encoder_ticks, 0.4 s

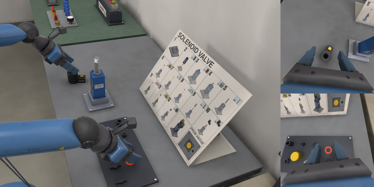R joints 4 -5 83 11 -39 163, 528 -219 51, 64 8 -77, 12 -99 0, 44. L joints 12 -14 97 12 -44 161, 477 269 81, 64 -1 -77, -2 -100 0, 74. Torso joints 845. Base. Camera 284 -674 709, 38 68 -63, 90 -44 7
2092,1988,2996,2171,1603,3902,44,2187,1889,3151,2183,1543,3883,74,845,0,0,2048

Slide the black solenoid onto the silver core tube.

2091,1989,2996,2170,1602,3903,44,2188,1891,3143,2185,1550,3879,74,845,0,0,2048
